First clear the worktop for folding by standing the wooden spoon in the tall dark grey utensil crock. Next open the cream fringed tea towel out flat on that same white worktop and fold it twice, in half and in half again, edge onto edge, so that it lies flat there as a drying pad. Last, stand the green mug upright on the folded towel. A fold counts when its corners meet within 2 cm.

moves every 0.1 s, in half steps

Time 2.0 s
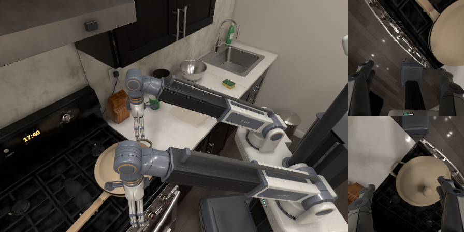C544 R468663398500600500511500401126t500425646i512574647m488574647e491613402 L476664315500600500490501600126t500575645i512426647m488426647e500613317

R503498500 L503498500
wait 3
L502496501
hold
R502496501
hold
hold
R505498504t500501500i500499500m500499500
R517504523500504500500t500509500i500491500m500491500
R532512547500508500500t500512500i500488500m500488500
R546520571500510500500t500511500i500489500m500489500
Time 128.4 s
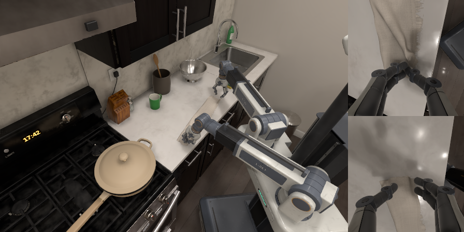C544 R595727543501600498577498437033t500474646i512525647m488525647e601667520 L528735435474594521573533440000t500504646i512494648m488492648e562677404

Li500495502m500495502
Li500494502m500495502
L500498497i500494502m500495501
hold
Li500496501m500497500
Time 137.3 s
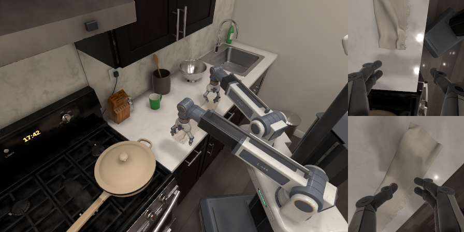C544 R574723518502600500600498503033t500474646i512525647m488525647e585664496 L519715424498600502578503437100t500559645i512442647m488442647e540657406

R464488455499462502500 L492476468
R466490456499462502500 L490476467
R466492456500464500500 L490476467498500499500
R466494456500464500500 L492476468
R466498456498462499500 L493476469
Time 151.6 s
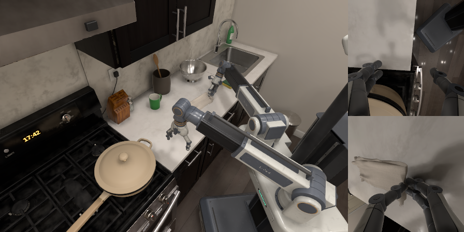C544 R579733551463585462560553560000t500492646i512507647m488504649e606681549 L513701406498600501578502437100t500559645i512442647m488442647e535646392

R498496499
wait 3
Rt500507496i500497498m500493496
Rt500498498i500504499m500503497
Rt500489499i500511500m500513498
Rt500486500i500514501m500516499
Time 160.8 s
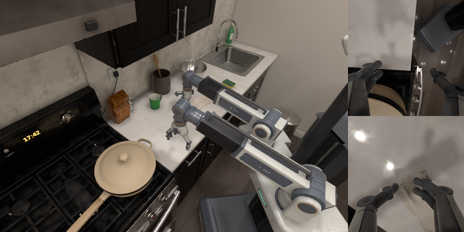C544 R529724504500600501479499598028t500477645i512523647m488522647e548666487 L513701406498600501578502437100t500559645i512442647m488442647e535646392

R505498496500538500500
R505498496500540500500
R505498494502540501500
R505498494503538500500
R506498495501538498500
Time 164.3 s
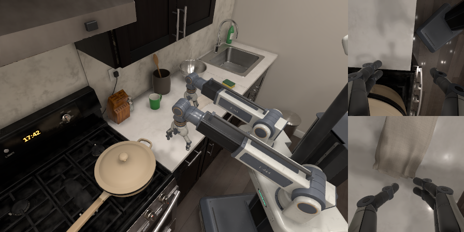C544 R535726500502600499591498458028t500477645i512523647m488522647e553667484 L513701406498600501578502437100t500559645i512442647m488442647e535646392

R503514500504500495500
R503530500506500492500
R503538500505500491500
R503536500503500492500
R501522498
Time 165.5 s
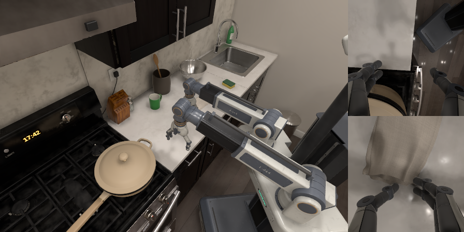C544 R536735500508600502590494457028t500477645i512523647m488522647e550674482 L513701406498600501578502437100t500559645i512442647m488442647e535646392

hold
R501502498
hold
Rt500499501
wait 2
R502500497500500500500t500504501i500495500m500495500
R504500498499500504500t500504500
Rt500505500i500495500m500495500
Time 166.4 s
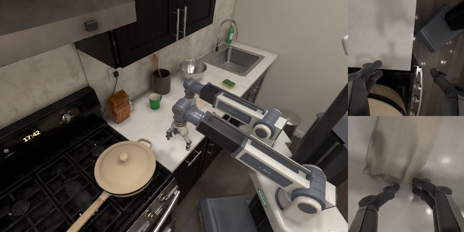C544 R536735500506600503590496457022t500480646i512520647m488519647e551674482 L513701406498600501578502437100t500559645i512442647m488442647e535646392

R504502498t500505500i500495500m500494500
R505500496t500505500i500495500m500495500
R508500496t500504500i500495500m500494500
R508500496t500504500i500495500m500494500
R508500496t500504500i500495500m500494500
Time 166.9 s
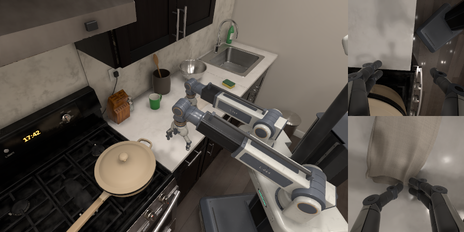C544 R537735500505600502590496458009t500486645i512513647m488512647e553675482 L513701406498600501578502437100t500559645i512442647m488442647e535646392

R508500496t500504501i500495500m500494500
R508500496t500504501i500495500m500494500
R508500496t500504500i500495500m500494500
R508500496t500505500i500495500m500494500
R508500496t500505500i500495500m500495500
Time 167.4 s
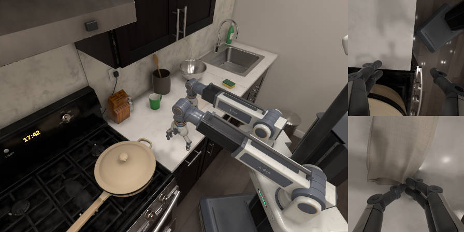C544 R538735499505600502590496458000t500492646i512507647m488504647e554675481 L513701406498600501578502437100t500559645i512442647m488442647e535646392

R508500496t500505500i500495500
R508502496t500506499i500494499m500497499
R505502496t500505498i500496498m500495498
R505502496t500508496i500493497m500493497
hold
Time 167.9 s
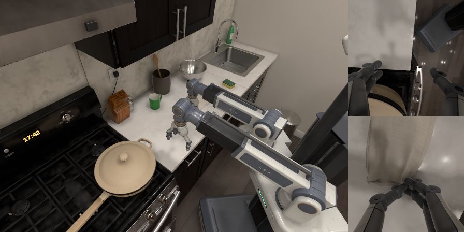C544 R539735498505600502590496457000t500494646i512505647m488502648e555674480 L513701406498600501578502437100t500559645i512442647m488442647e535646392

hold
R501500498
hold
R501498498t500505498i500496498m500497498
R501494498t500497499i500504499m500506499
R501492498t500488499i500513499m500516499
Rt500484499i500515499m500517499
Ri500513500m500515500
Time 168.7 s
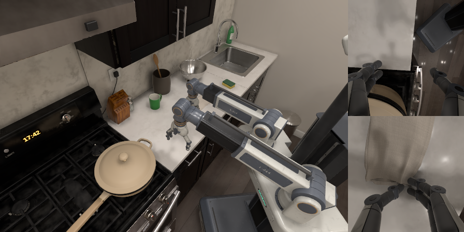C544 R540734498506600502590496457011t500485645i512514646m488512646e555674480 L513701406498600501578502437100t500559645i512442647m488442647e535646392

Rt500493500
R501496498
hold
hold
R503494500
hold
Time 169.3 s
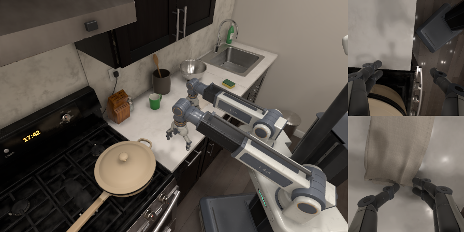C544 R540734498505600502590496457025t500478645i512521646m488521646e555674480 L513701406498600501578502437100t500559645i512442647m488442647e535646392

R501494498
hold
hold
hold
R492476494499500502500
R483456489498500503500
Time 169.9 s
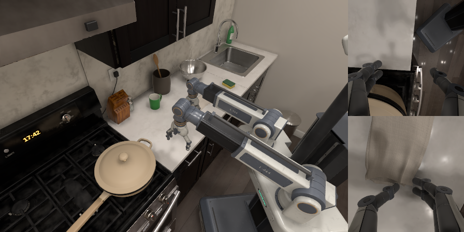C544 R539732498505600502590496457025t500478645i512521646m488521646e555672480 L513701406498600501578502437100t500559645i512442647m488442647e535646392

R476448492495500506500
R476456494495500506500
R484472498496500505500
hold
hold
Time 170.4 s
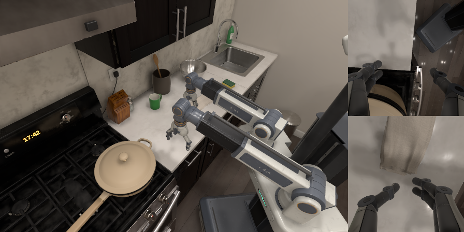C544 R534724497501600499591498458025t500478645i512521646m488521646e552665481 L513701406498600501578502437100t500559645i512442647m488442647e535646392

hold
hold
R498496509499500494500t500495500i500505500m500505500
R493496519499500489500t500487500i500513500m500513500
R490498525498500486500t500479500i500521500m500521500
R492498527498500486500m500518500
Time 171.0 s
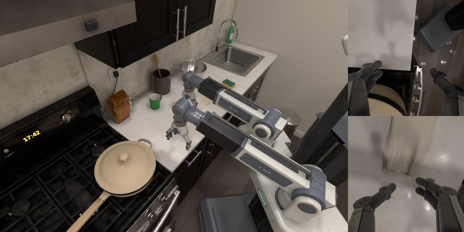C544 R533724500508600498590492458047t500467645i512531647m488531647e548665485 L513701406498600501578502437100t500559645i512442647m488442647e535646392

R493498525497500488500
R493498525497502488500
R493500525498502486500
R493500525498500486500
R495508516497500490500
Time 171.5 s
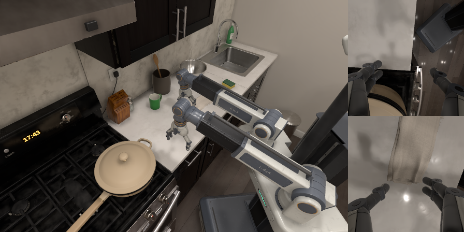C544 R531724507520598495588480457068t500457645i512542646m488542647e538666494 L513701406498600501578502437100t500559645i512442647m488442647e535646392

R499516507499500494500
R503514502
hold
hold
hold
R501502498
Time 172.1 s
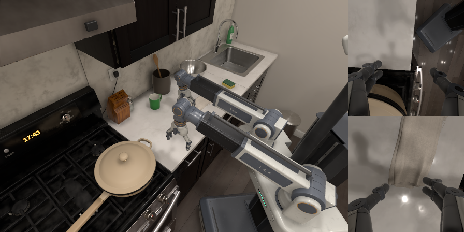C544 R531727508522597495588478457068t500456645i512542646m488542647e537669495 L513701406498600501578502437100t500559645i512442647m488442647e535646392

R503510500
R504512498
R506510495
R509508492
R512508491
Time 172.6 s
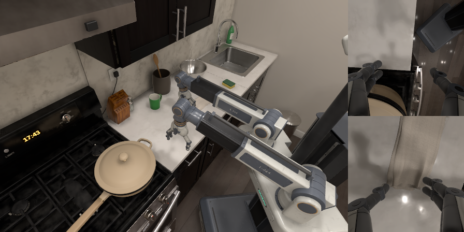C544 R532730508522597495588478457068t500456645i512542646m488542647e538672495 L513701406498600501578502437100t500559645i512442647m488442647e535646392

R512506491
R510504490
R509502492
R509502492
hold
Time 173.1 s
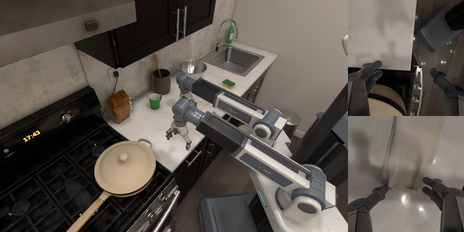C544 R534732506522597495588478457068t500456645i512542646m488542647e540673493 L513701406498600501578502437100t500559645i512442647m488442647e535646392

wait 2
R501498498
hold
R502500497
R504502498
hold
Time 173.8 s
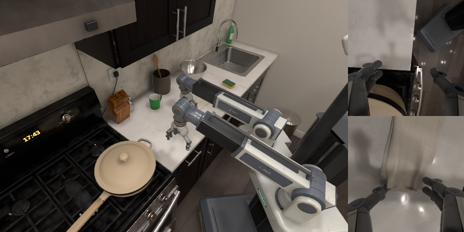C544 R534733506522597495588478457068t500456645i512542646m488542647e540674493 L513701406498600501578502437100t500559645i512442647m488442647e535646392

hold
hold
R498490499t500509500i500491500m500492500 L501504511508498496500
R496482499500500503500t500512500i500488500m500488500 L503510525516494492500
R494478498t500512500i500488500m500488500 L502514537523492487500
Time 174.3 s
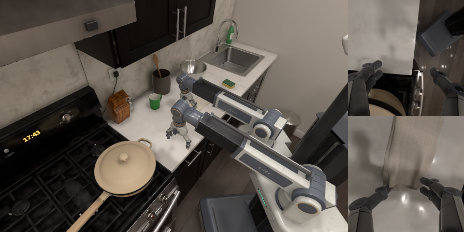C544 R534731506521598495588479457052t500465645i512534647m488535647e540673493 L513703410502600508579503439100t500559645i512442647m488442647e534647391

R496478499500500503500t500512500i500488500m500488500 L501516544528490484500
R496478499t500501500i500499500m500499500 L503520548531490483500
R496478499500500503500t500509498i500493499m500493499 L505520549531490483500
R497480498501500506500t500503500i500497500m500497500 L505520549532490482500
R501482496503500510500t500504500i500495500m500495500 L502520550532488482500
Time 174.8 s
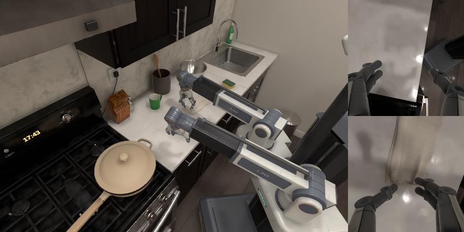C544 R532726506518598495589482457034t500475645i512525646m488526646e540668493 L514709423515593535585505448100t500559645i512442647m488442647e527654390

R504482495503500512500i500499500m500499500 L502520550532488484500
R504482495501500511500t500513496i500490497m500490497 L503522548532488484500
R504482495503500510500t500502500i500498500m500498500 L503530548532490484500
R501484496503500510500t500508498i500493499m500493499 L502536550532490482500
R501486496503500510500t500495503i500503502m500502502 L500542548532488482500
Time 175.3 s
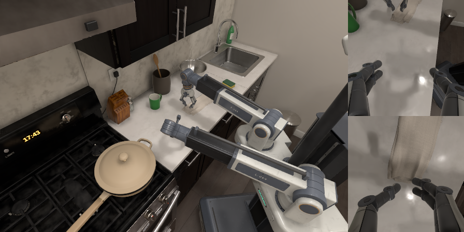C544 R532723505508600498590491457021t500481644i512519645m488520646e546665490 L515717438524576560591505458100t500559645i512442647m488442647e523668389

R502488497501498508500t500496502m500502501 L502544547531488483500
R504488495502498507500 L502546547529488485500
R502488497501500506500 L501544544529490485500
R502488497501500506500t500499500 L500536536525492487500
R502490497501500506500 L499526527520492490500
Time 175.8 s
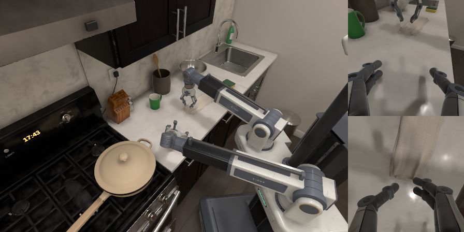C544 R532721505503600499591497458028t500477646i512522647m488522647e549663489 L515728449527556579594501467100t500559645i512442647m488442647e521688389

L502514514
hold
hold
L501496498
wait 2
R509504495500500497500t500492500i500508500m500508500
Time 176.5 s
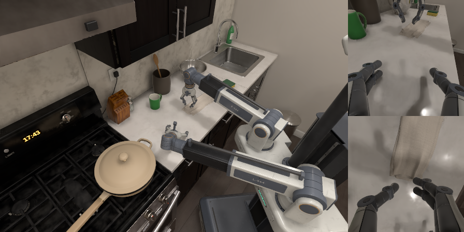C544 R533720505502600499591498458029t500476646i512523647m488523647e550662489 L515729451526553580595501469100t500559645i512442647m488442647e521692389

R515510491498500493500t500484500i500516500m500516500
R517514491496500492500t500479500i500521500m500521500
R516514492496500492500
R519514492496500492500
R517512491496500492500
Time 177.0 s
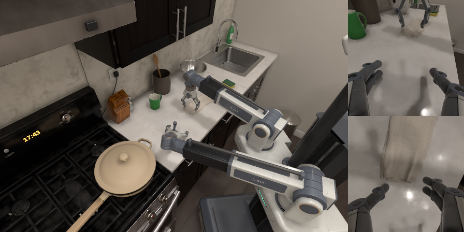C544 R536724503508600496590491458070t500455646i512543647m488543647e550666489 L515729451526553580595501469100t500559645i512442647m488442647e521692389

R512506494m500501500
hold
R501498498
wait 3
R500504500
R497512500
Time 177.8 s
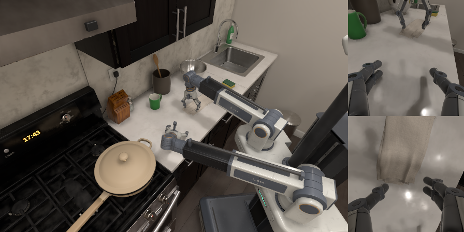C544 R538726502511599495590488458072t500455646i512544647m488544647e550667489 L515729451526553580595501469100t500559645i512442647m488442647e521692389

R496516499
R496516499
R500516497
R504514495500500500500
R508514493
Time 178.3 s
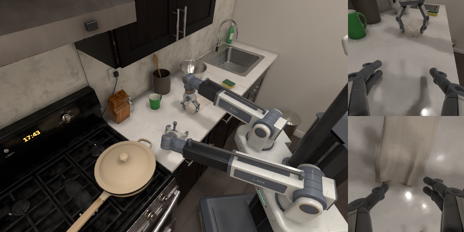C544 R537731502511599495590488458072t500455646i512544647m488544647e549671489 L515729451526553580595501469100t500559645i512442647m488442647e521692389

R511512493
R508508493
hold
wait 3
R503498500
R503500500
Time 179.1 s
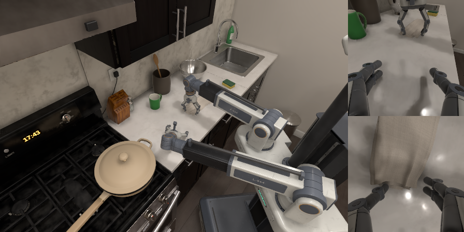C544 R538733502511599495590488458072t500455646i512544647m488544647e550673488 L515729451526553580595501469100t500559645i512442647m488442647e521692389

R501502498
R501502498
R502502497
hold
hold
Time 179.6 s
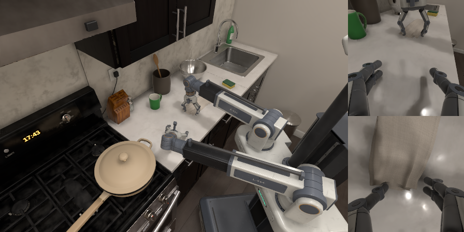C544 R538734501510599495590488458073t500454646i512544647m488544647e551674488 L515729451526553580595501469100t500559645i512442647m488442647e521692389

R501500498
Rt500501500
hold
R500486500500498497500 L506498505
R498464503500496497500 L512496514
R494456508500486497500 L518496522497500500500
R491472511500474497500 L522496524496500502500
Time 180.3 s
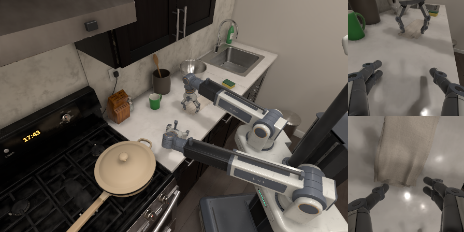C544 R537729502512599495592487462072t500455646i512544647m488544647e549670489 L516729453526554580595501469100t500559645i512442647m488442647e522692392

R492490514500466497500 L525496527496500502500
R492496514500462497500 L527496534496500502500
R492496514501462496500 L531496539496500502500
R492496514502462497500 L532496540493500502500
R493498515501462498500 L533494539493498502500
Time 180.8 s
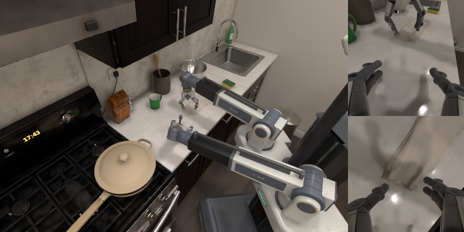C544 R535728507516599500599484493072t500455646i512544647m488544647e544669490 L523729463525558577595501469100t500559645i512442647m488442647e529690401

R493496515501462498500 L535494540
R492496517501462498500 L534494541496500502500
R491496515501462498500 L533494543493500502500
R493498515500462497500 L534494541493500502500
R492496514500464497500 L534496541495500504500
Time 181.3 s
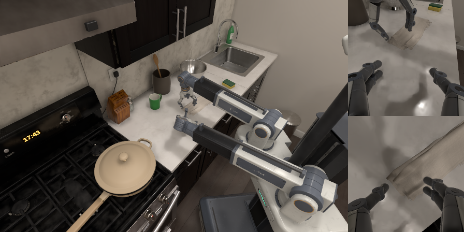C544 R532728511517598506595482527072t500455646i512544647m488544647e542669491 L532728474523563574595501469100t500559645i512442647m488442647e536687412

R492496514501464498500 L535496543495500504500
R492496514502462497500 L534496541494498501500
R493496515502462497500 L533494539494498501500
R492496514500462497500 L532496537496500502500
R493496515501462498500 L531494539495500504500
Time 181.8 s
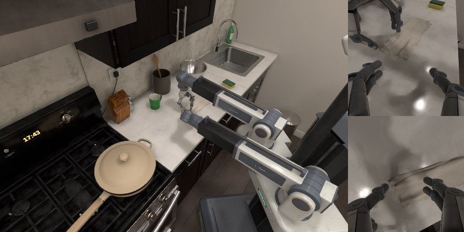C544 R530728516516598512580480557072t500455646i512544647m488544647e539669492 L540728485522567571595501470100t500559645i512442647m488442647e544684423

R493496515501462498500 L531496539493500502500
R495496514501462498500 L529494535
R492496514500464497500 L523496526497500500500
R493496512500468497500 L518496519
R495498509501474498500 L518496519498500503500
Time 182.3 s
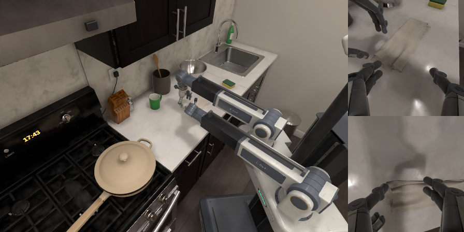C544 R528727520514598517557478579072t500455646i512544647m488544647e539669493 L546727493521570569595501470100t500559645i512442647m488442647e549683431

R498498506501482498500 L513496515
R502496501500492500500 L508496506
R501496498 L503498500
hold
hold
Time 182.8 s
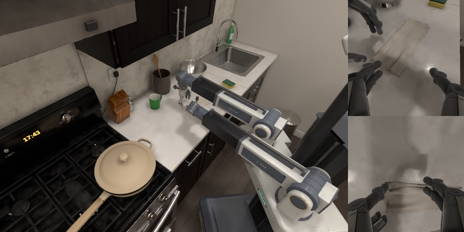C544 R527727521512597519550478583072t500455646i512544647m488544647e539669493 L548727495520571568595502470100t500559645i512442647m488442647e551682434

R501502498 L499502504
R504508498 L497506510
R504510498 L495506514498500499500
R504510498 L496506512
R504510498 L497508510
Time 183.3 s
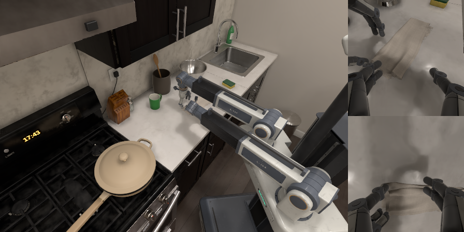C544 R528730521512597519550478583072t500455646i512544647m488544647e539671493 L547729498521571567595501470100t500559645i512442647m488442647e549683437

R505510496 L498512509
R505508496 L499514507
R505508496 L502514504
hold
R502498497 L501500498
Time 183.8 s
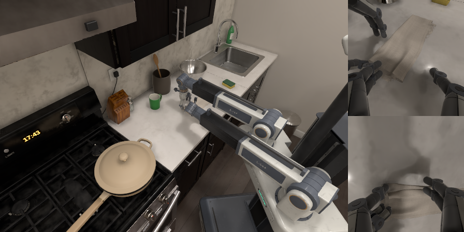C544 R529733521512597519550478583072t500455646i512544647m488544647e540674493 L546733500521571567595501469100t500559645i512442647m488442647e549687438

hold
hold
R501498498 L501498498
R501500498
R501502498
R503502500
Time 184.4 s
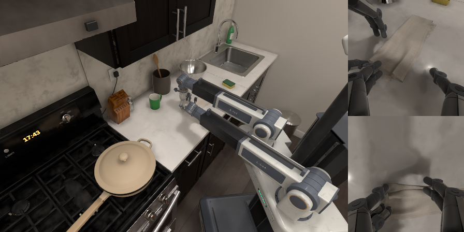C544 R529733520512597519550478583071t500455645i512544647m488544647e540674493 L546733500521571567595501470100t500559645i512442647m488442647e549687438

R503502500t500499500
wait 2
R501502498 L501498498
R501504498 L501500498
hold
R501502498 L501500498
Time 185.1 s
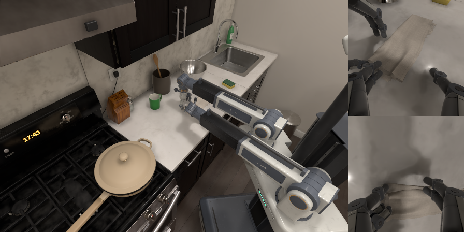C544 R529733521512598518551478584071t500455645i512544647m488544647e541674493 L546733500521571567595501470100t500559645i512442647m488442647e549687438

L501500498
L501502498
hold
Rt500498501 L504500495
L508500493
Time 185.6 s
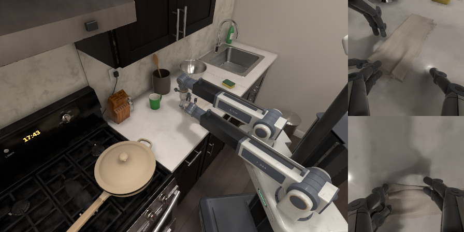C544 R529733521512598518551478584072t500455645i512544647m488544647e541674493 L547734500521571567595501470100t500559645i512442647m488442647e549688438

L508500493
L508500493
L508500493
Rt500498500 L508500493
L508500493
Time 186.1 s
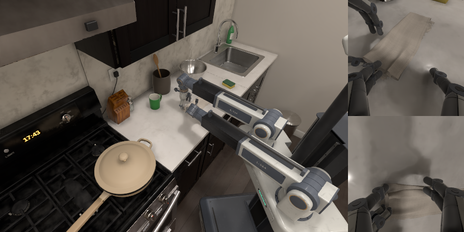C544 R529733521512598518551479584072t500455646i512544647m488544647e541674493 L549735498521571567595501470100t500559645i512442647m488442647e551688437

L506500495
hold
hold
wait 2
L501502498
L501504498
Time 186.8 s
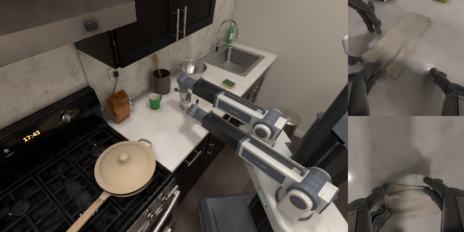C544 R529733521512598518551478584072t500455646i512544647m488544647e541674493 L549735498521571568595501470101t500559645i512442647m488441647e552689436

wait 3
L498504499
Rt500497500
hold
R501504498
hold
L502502497
L504504495
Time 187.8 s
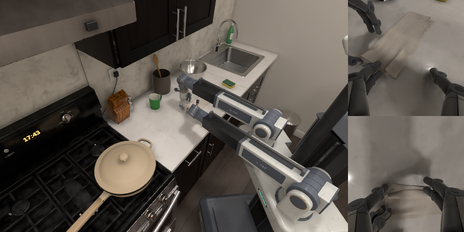C544 R529733521512598518551478583072t500455645i512544647m488544647e541674493 L550735498520571568595502469101t500559645i512442647m488441647e552689436

L505504494
L506504492
Rt500498500 L506502492m500502500
L506502492m500504501
L507502491m500505501
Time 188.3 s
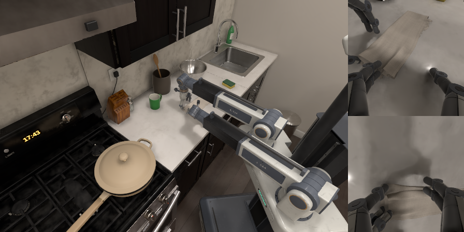C544 R529733521512598518551479583072t500455645i512544647m488544647e541674493 L551736497520571568595502469102t500559645i512442647m488438646e553689435

L507504491m500506501
L508504493m500507501
Lm500508501
hold
Lm500510502
Rt500497501 Lm500510502
R500498500 L502498497t500493500i500508500m500513501
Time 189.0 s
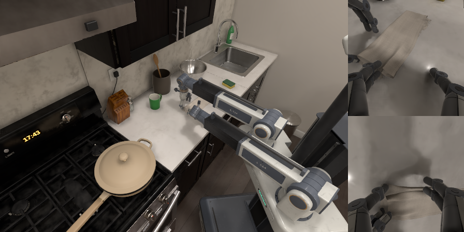C544 R529733521512598518551478583072t500455645i512544647m488544647e541674493 L551736496520571568595503470102t500559645i512442647m488438646e554689434

R499490502 L502492497t500489500i500511500m500515501
R497482500 L501484498i500511500m500514501
R497476500t500501500 L498480499500498500500t500493500i500511500m500513500
R497474500 L496480499t500496500i500511500m500512500
R497474500t500502500 L494484501500500503500t500496500i500512500m500512500
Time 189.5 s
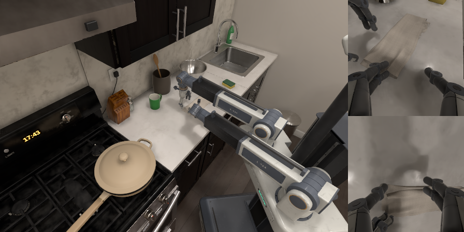C544 R528729521512597519550478583074t500453646i512544647m488544647e540671494 L551732496519571568595502470072t500548645i512458647m488459647e554686434

R496476499499500502500 L490488503499500504500t500494500i500512500m500512500
R495480496495502504500 L488492503498500506500t500492500i500512500m500512500
R495484494490504503500 L485494503498500506500t500491500i500512500m500512500
R493488492485506503500 L484496505498500509500t500488500i500511500m500510500
R491490488481508505500 L484498505498498509500t500488500i500506500m500505500
